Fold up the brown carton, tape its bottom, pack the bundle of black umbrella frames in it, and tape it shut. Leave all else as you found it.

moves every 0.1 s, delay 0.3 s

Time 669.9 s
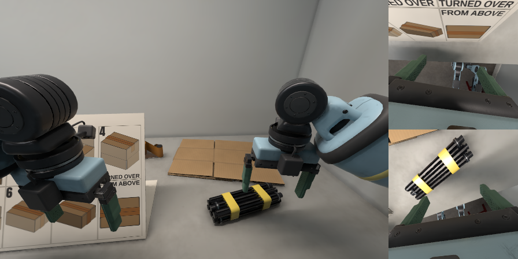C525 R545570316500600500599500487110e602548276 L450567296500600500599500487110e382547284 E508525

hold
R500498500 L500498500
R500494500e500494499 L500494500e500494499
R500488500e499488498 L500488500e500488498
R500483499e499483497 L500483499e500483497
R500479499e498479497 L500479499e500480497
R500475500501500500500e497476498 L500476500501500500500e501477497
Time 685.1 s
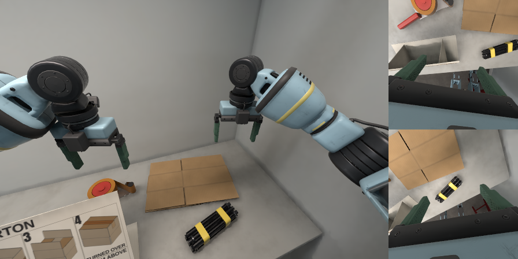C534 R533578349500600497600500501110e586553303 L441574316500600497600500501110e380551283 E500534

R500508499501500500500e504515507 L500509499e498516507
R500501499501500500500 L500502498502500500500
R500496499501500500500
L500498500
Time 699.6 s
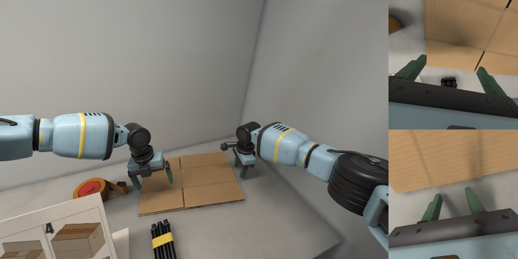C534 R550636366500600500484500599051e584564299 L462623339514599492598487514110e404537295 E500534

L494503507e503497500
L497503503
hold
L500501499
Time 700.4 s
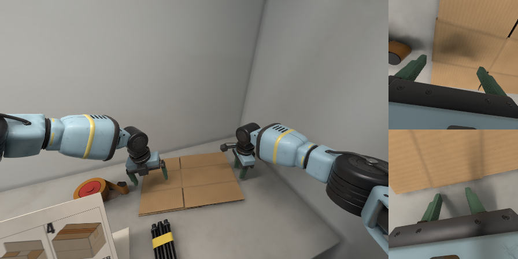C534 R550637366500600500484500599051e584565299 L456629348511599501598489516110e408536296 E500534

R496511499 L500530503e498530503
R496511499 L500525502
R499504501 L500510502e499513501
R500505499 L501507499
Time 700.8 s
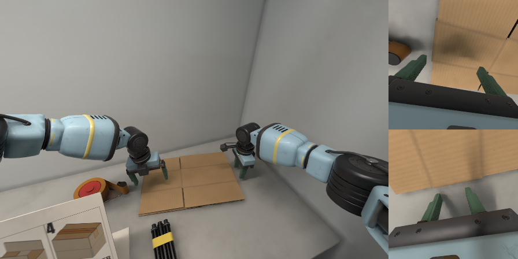C534 R550637366500600500484500599051e583565299 L456631348511599502598489516110e407538296 E500534

R501504499 L500506500
R500502500
L500502500
hold
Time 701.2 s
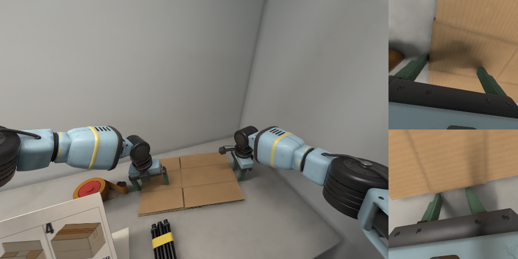C534 R549640365500600500484500599051e582566298 L456639348510599502598489516110e407546296 E500534

hold
L502501500
L504500501500500500500
L505500501
L505500501
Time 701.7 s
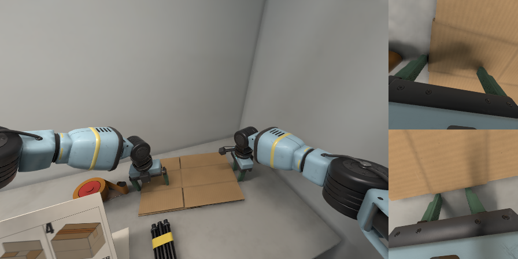C534 R549641366500600500484500599051e582567298 L456639349510599502598489516110e407546296 E500534

L505500501
L505500501
L504500501
L504500501
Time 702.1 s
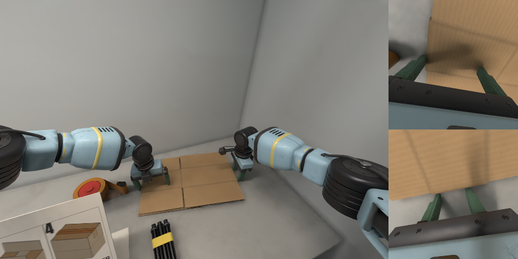C534 R549641365500600500484500599051e582567298 L458639349510599502598490516110e409546297 E500534

hold
hold
hold
L503499500
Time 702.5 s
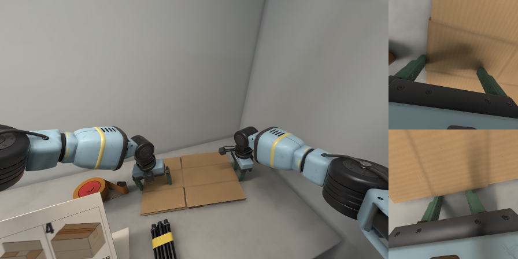C534 R549641366500600500484500599051e582567298 L459639349510600502598490516110e410546297 E500534

L503498500
L504495501
L504492501
L504489501
L504486501
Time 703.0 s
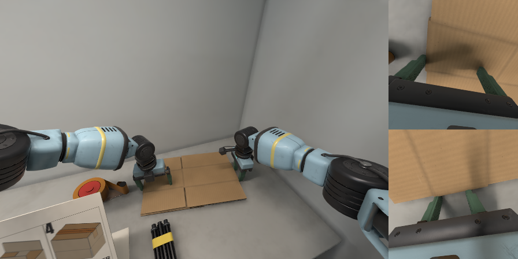C534 R549641366500600500484500599051e582567298 L460639349509600502598490516110e410546297 E500534

L504483501
L505481501
L507479501
L508477501
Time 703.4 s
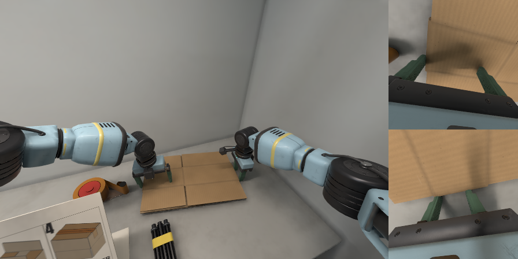C534 R550641366500600500484500599051e582567298 L460634349509600502598491516110e410544297 E500534

L510475502e503485499
L512474502
L515474502
L516476501
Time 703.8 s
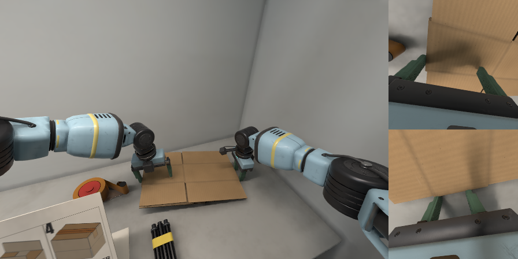C534 R550641366501600500484500599051e582567298 L461625350509600502598491517110e409540297 E500534

L514484501
hold
hold
hold
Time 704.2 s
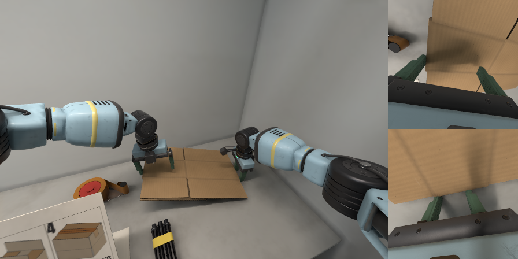C534 R551641366501600500485500599051e582567299 L464615351507600502598492517110e411534297 E500534

L506506500
L502512500
L499517499
L497519499
L497521499e498510501
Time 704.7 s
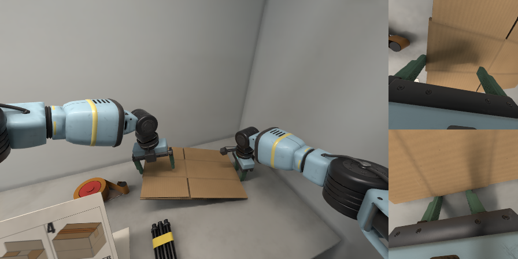C534 R551641366501600500484500599051e582567299 L463615350507600502598493517110e411534296 E500534

L497523500
L499523501
L500523501
L500521500
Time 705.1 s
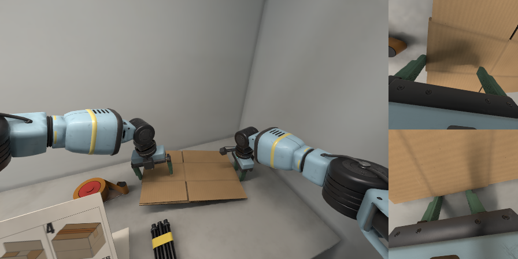C534 R550641366501600500484500599051e582567299 L461624350509600502598491516110e409538296 E500534

L501520500
L501517500
L501512500e503505502
L500507500
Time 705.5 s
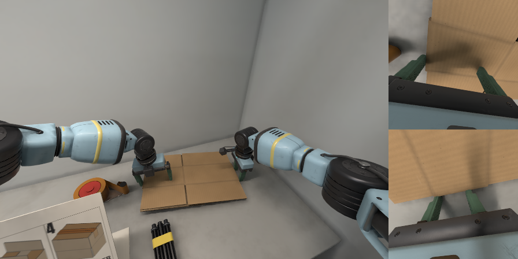C534 R550641366501600500484500599051e582567299 L460634350510600502598490516110e409544297 E500534

L499504500
hold
hold
R501496499 L497497500500500501500
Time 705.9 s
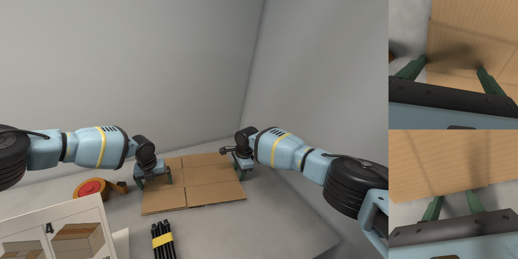C534 R550641365501600500484500599051e582567298 L460639349510599502598490516110e410546297 E500534

R504490498 L495493500
R504482493 L496489500500500502500
R499479486501500500513 L500489499499500504500
R490483482504500501500 L504492500499500504500
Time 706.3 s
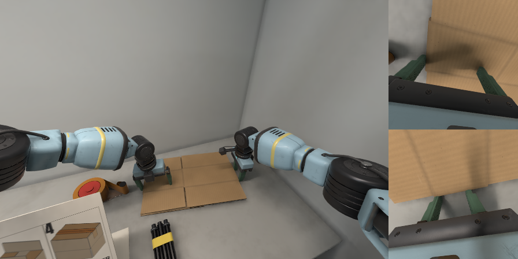C534 R549640365500600500484500599051e583566298 L459639349509600502598490516110e410546297 E500534

R482491478505500501519 L507497501499500503500
R478495476506500501500e517493495 L509500501500500503500
R477496475507500501514 L511503501500500503500
R476497474507500502500 L510503502
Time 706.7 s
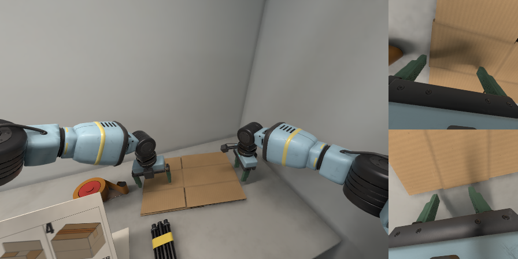C534 R548633360499600503484497599064e592562296 L459635349505600501598495517110e411543298 E500534

R476497475507500502508 L509503502499500502500
R480500478505500501500 L506505501
R485503484504500501500 L503506500
R492508492 L500506500
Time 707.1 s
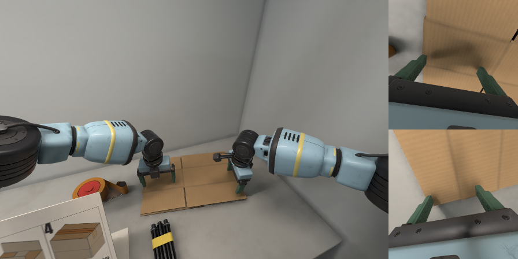C534 R538630349498599514484486598092e599560294 L463635350501600501599499517110e416544299 E500534

R497512498 L500506500
R499514501500500500500 L500507500
R500513502 L500507500
R500509502 L500508500
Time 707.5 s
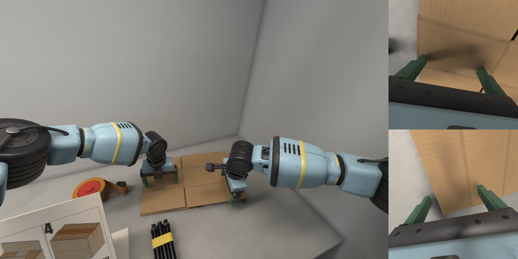C534 R532631342496598521484479597100e599561293 L465637350500600500599500517110e419546300 E500534

hold
hold
hold
hold
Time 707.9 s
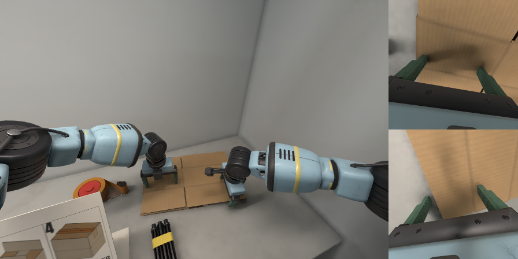C534 R532637342497598521485479597100e598564294 L465638350501600500599499516109e419547300 E500534

hold
R501500502
hold
R500500502
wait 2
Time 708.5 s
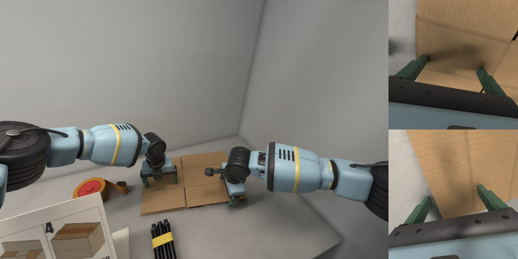C534 R532637342496598521484479597100e598564294 L465638350502600500599498516109e418547300 E500534

R500502504 L500506500
R499504508 L500505500
R498503508
R499500506
R500498505
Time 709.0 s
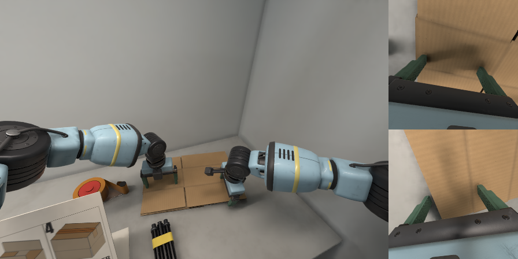C534 R532637343496598521484479597100e598564294 L465638350502600500599498516109e418547300 E500534

hold
R499495502501500500500
R499492501502500500500
R499490502505500501500e505492499
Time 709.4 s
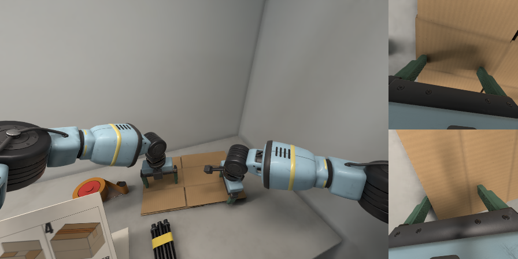C534 R531637345497598520484479597100e596564294 L465638351502600500599498517110e418547300 E500534

R499489502507500502500
R499487502508501502500
R499485502510501502500
R498484503512500502500
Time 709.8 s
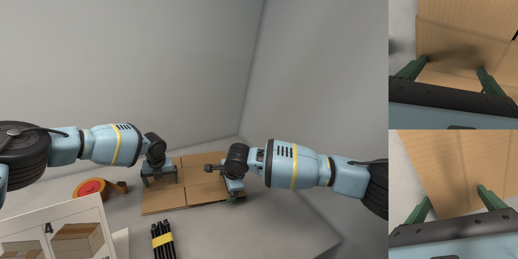C534 R531634346496597524484476596100e597563294 L465638351502600501599498517110e418547300 E500534

R498485503514500502500
R498486503515500503500
R499488502514500503500
R500493501509500502500
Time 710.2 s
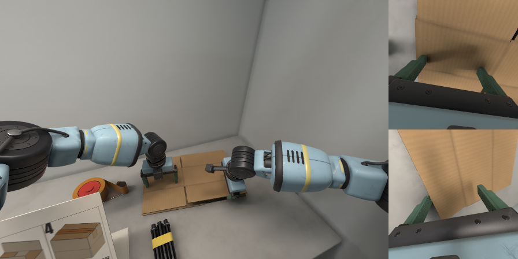C534 R531629346494592538485461591100e602561292 L465638351502600501598498517110e418547300 E500534

L499505496499501502500
hold
hold
hold
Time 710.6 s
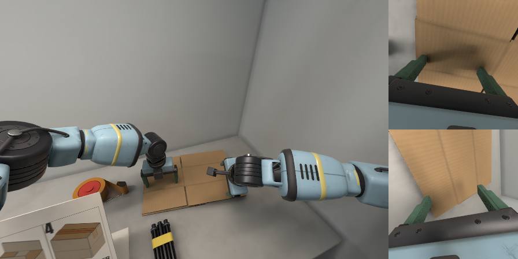C534 R530623347491583555487444582100e606561290 L465638351502600501598498517110e419547300 E500534

hold
R500500499
R499501499
hold
R500500500
hold
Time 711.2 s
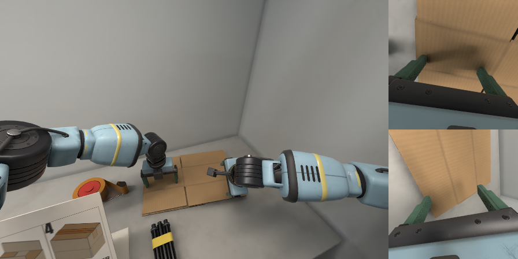C534 R530623347491583555487444582100e606561290 L465638351502600501598498517110e418547300 E500534

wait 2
R497501499500499500500
R492502497501498500500
R487502495502496500500e496512500
R483502493502495500500e495520498
R480502492503494501500e494525497
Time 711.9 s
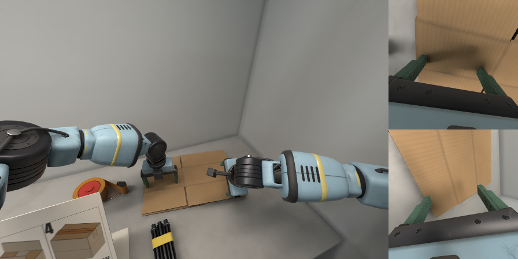C534 R530623347490583555486444582100e606562290 L465638351502600501598498517110e418547300 E500534

R477501491504493501500e493528496
R477501490504494501500e492532494
R478498491505495502500e491534491
R481498491505496503500e491536487
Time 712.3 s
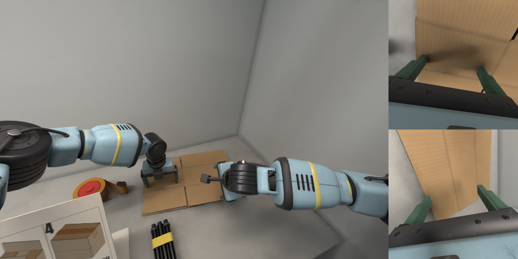C534 R523624344486581557481441578100e603569289 L465638351502600501598498517110e419547300 E500534

R485497491505497503500e491537484
R490496493506499502500e491537482
R495496494505501502500e490536480
R501497496504503502500e491534478
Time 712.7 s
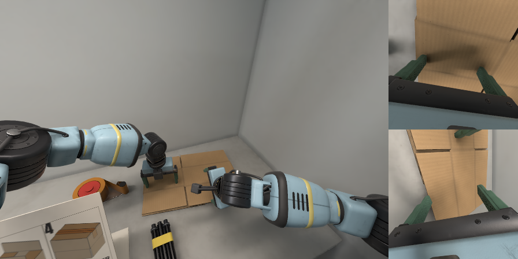C534 R513624339479576561476435572100e599584285 L465638351502600501598498517110e418547300 E500534

R506498497504505501500e491531477
R510500498504506500500e492527477
R512501498503506500500e493523478
R513502498501505499500e494520480
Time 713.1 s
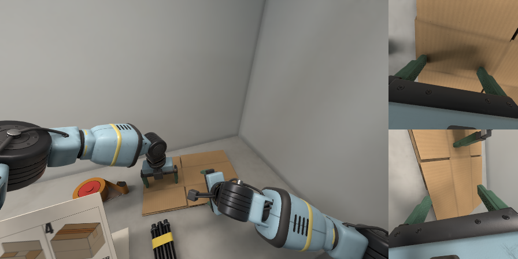C534 R511622337477571566479430568100e595599277 L465638351502600501598498517110e418547300 E500534

R512502498501505499500e495516484
R510502499501504500500e496511488
R507502499500503500500
R504501500
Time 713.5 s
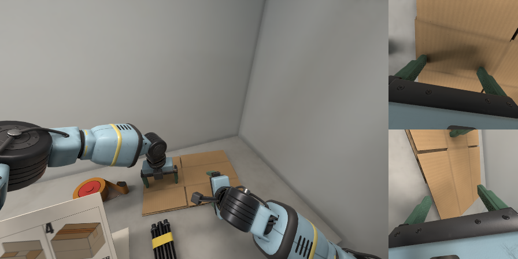C534 R516622336482568571484427567100e592610267 L465638351502600501598498517110e419547300 E500534

hold
hold
hold
R500506498500500500485
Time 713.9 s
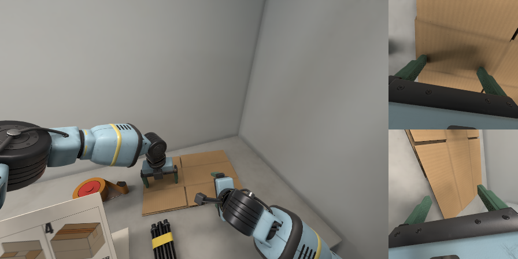C534 R519623335486568572487427567100e592613264 L465638351502600501598498517110e418547300 E500534

R500511497500500500469 L499505498499501501500
R501513496
R501513497500500500468
R501513497 L499506498499501501500
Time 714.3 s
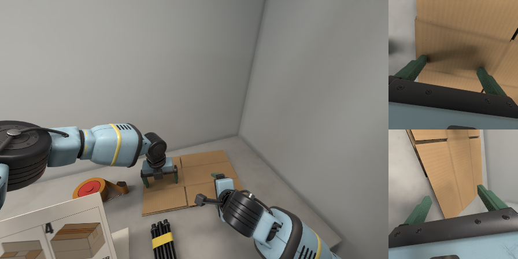C534 R519624335486568572487427567093e592613263 L465638351502600501598498517110e418547300 E500534

R500513497500500500483
R500513498
R500511499 L500505498499500501500
R500509500
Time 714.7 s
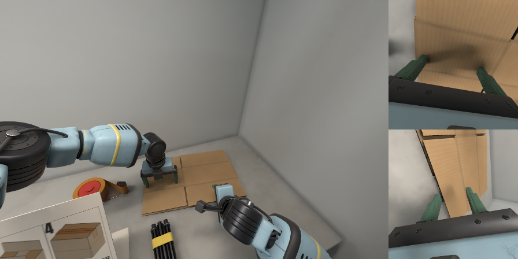C534 R520630333486568572487427567047e593615260 L465638351503600501599497517110e418547300 E500534

R500507501
R500506502 L500506498500500500500
R500506502 L500506499
R500505502
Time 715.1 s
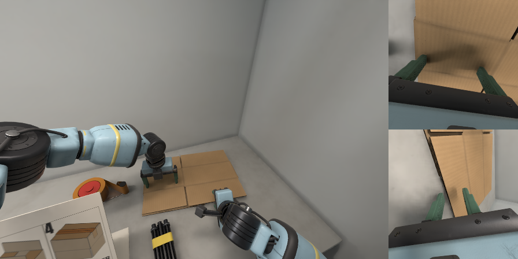C534 R520634333486568572487427567040e593616258 L465638351503600501599497517110e418547300 E500534

hold
hold
R500504504494500499500
R500503506488500497500 L500506499499500500500
R499503508486500497500
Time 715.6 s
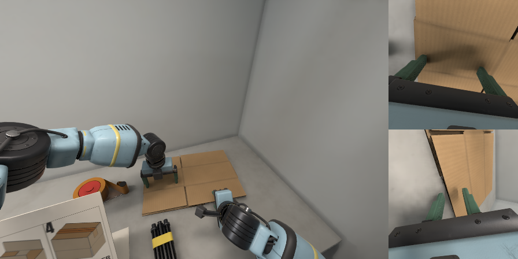C534 R520635333486568572488427567039e593616258 L465638351503600502599496517110e418547300 E500534

R499503508488500498500
R499502507493500499500
R499501506
R499501506
